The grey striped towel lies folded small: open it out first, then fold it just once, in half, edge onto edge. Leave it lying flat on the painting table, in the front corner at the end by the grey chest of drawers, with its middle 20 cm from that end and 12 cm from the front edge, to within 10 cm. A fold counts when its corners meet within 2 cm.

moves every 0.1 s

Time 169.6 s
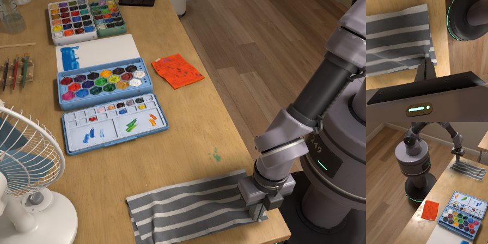C547 R544681339500600500595500530002e585550368

hold
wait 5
R500501500500500500493
R500501500500500500490
R500501500500500500490
R500501500500500500490
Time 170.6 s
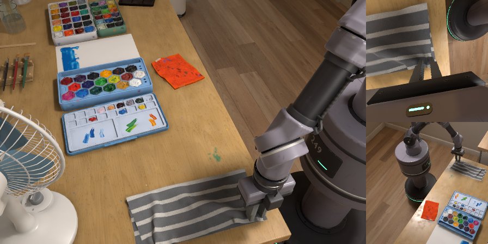C547 R544681339500600500595500530018e585550368

R500501500500500500492
hold
hold
hold
hold
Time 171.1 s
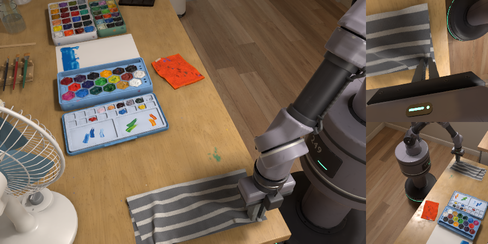C547 R544681339500600500595500530010e585550368

R500501500500500500497
hold
R500501500500500500495
hold
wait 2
R502501501500500500508
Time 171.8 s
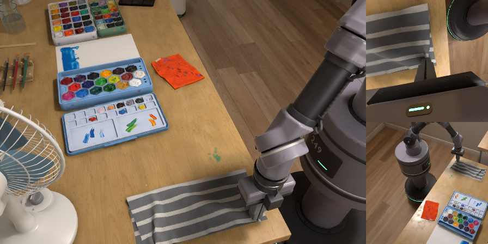C547 R544681339500600500595500530002e585550368

R503500501500500500515
R504500501
R504500501500500500508
R504500501
R504501501
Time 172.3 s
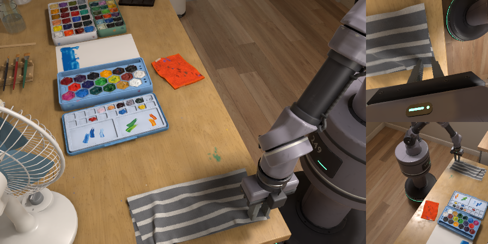C547 R546681340499600500595501530024e586549368

hold
hold
hold
R498485501
R495472502500500500523
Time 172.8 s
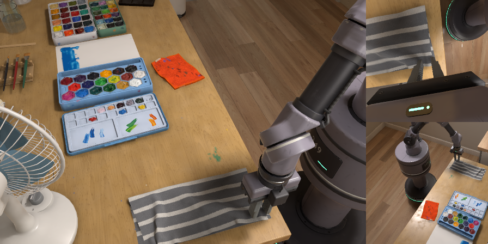C547 R546676340499600500595501530024e588548369

R488473504
R480481506501501499540
R476487508501501499540
R474490508500500500540
R472492509500501500538
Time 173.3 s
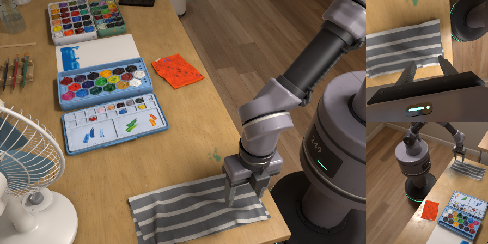C547 R534667344500600500596500529064e587546374

R469495510500501500536
R466500511
R462505512500501501500
R456511513
R455515514501501501500
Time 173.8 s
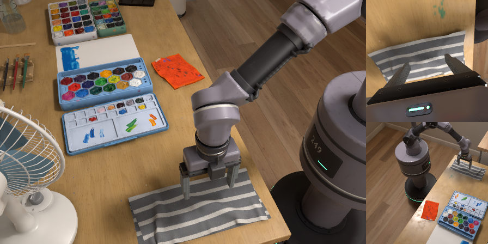C547 R513670351501600500596499528100e575555376

R472512509
R491504503
hold
hold
R500509499
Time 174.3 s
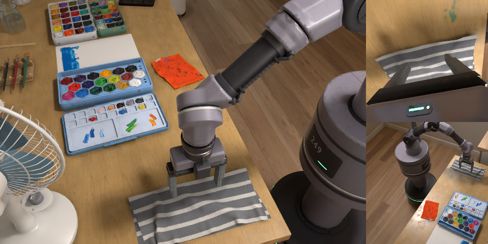C547 R508672352500600500596500527100e571560377

R500518499
R499519500
R500515500
R501511500
R500508500
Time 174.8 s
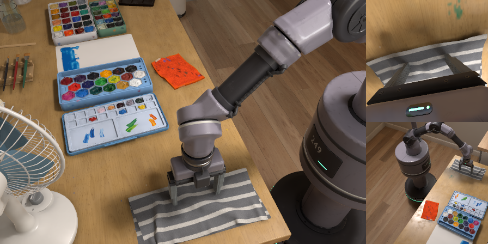C547 R509680352500600500596500527100e568564376

R500505500
hold
hold
R499501510
R498501519
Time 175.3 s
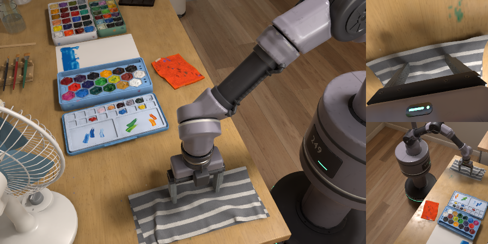C547 R508681355500600500596500527100e567564376

R498502522
R498502521
R499501522
R498502523
R498502522
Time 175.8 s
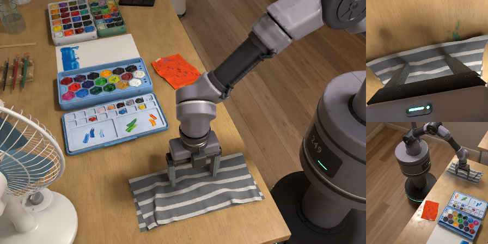C547 R507681366500600500596500527100e567562383

R499502521
R499502513
hold
hold
R498486499500499500497
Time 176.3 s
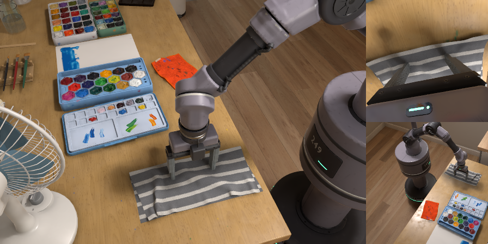C547 R507681371500600500596500527100e566562386

R494471496500495500490
R489472489501482501472
R482480482502470501460
R478486479502464501460
R478489478501463501460
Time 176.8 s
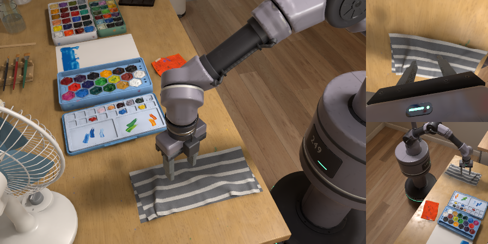C547 R498668363498600502573500569049e567562383

R478493477501464501465
R477497477501464503500
R478501478501464506500
R478504478500465509500
R478508477499465511500
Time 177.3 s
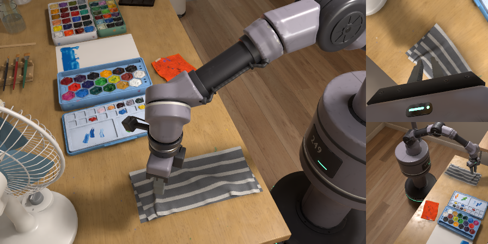C547 R486668350488599499512502599024e564570377

R478512478500465511500
R479513478500465511500
R480512479499467511500
R488507487499480508500
R496503496499493503500
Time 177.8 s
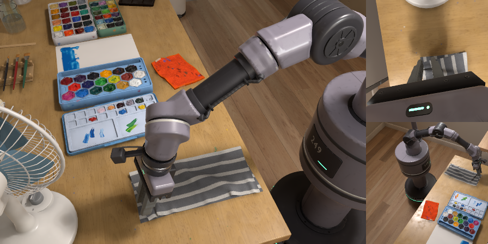C547 R477673341475596490460500592024e562575374

R499500499
hold
R500501500
R500510499
R500518498
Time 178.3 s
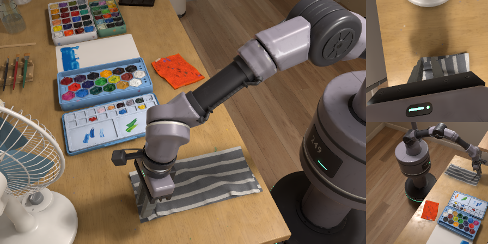C547 R477676341475596489460500592024e561576374

R499516498
R500511499
R500506500
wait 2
R500501501500500500493
R500501501500500500490
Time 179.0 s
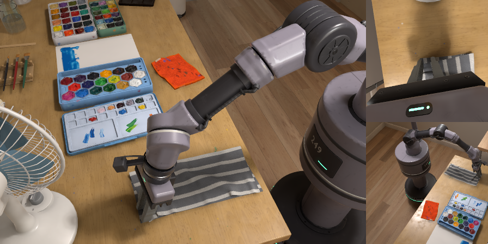C547 R477680340475596489460500592024e560578373

R499501502500500500490
hold
R499501502500500500490
R499501502500500500493
R499501502500500500493
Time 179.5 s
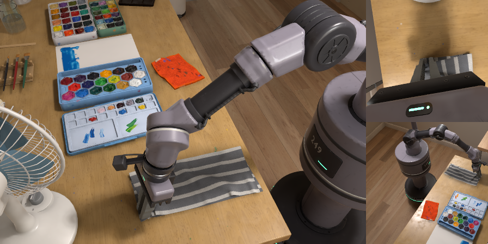C547 R476680341475596489460500591014e560578374

R500501501500501500493
R500501501500501500494
R500501500500500500495
R500501500
hold
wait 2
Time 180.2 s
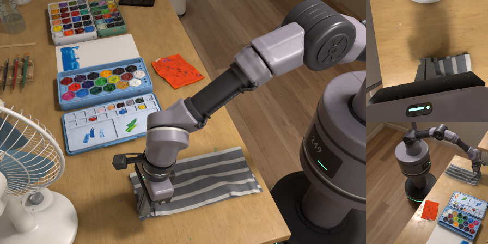C547 R476680342475596489460500592002e560578374

R498496499
R495491498
R491493498
R490499498
R493505498
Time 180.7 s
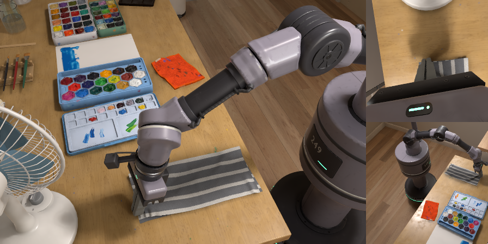C547 R472678341475596489460500592002e559581374

R496507498
R498506499
hold
hold
hold
R500500499500500500510
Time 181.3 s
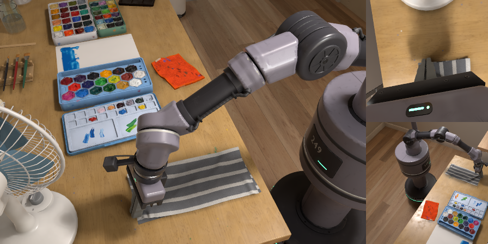C547 R472680340475596489460500592002e558583374

R501500498500500500515
hold
R501500498500500500518
R501500498
R500500498
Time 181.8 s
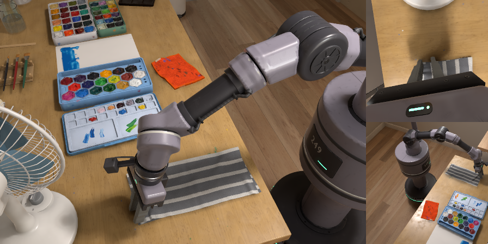C547 R472680339475596489460500592024e558583373

R500500498
hold
hold
hold
R503487501
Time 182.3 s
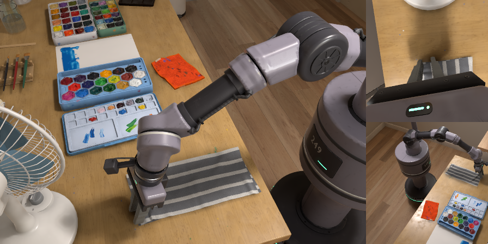C547 R472679339475596489460500592024e558583373

R506473503501500500506
R509465508501500497500
R510462513502500494516
R511459518504500492500
R513456522504500491526
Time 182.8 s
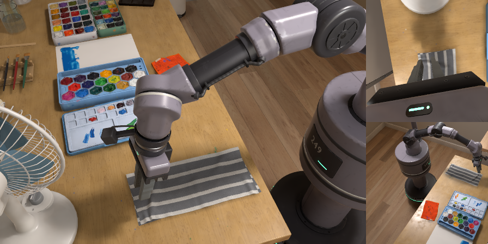C547 R478658345482598492460500592024e562572376

R514456524504500490500
R514456524505500490535
R514456523505500489500
R513458522504500490500
R509475514503500493500
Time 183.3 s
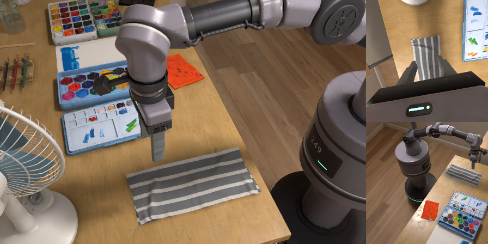C547 R485634357498600499460500592060e563569381

R504493505
hold
hold
hold
hold
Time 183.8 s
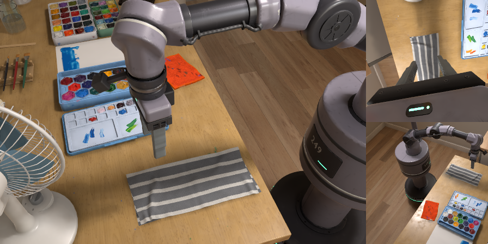C547 R485634358500600500460500592060e561571380

hold
hold
hold
hold
hold
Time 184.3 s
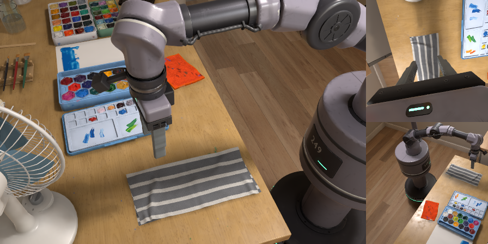C547 R485634358500600500460500592060e561571380

done
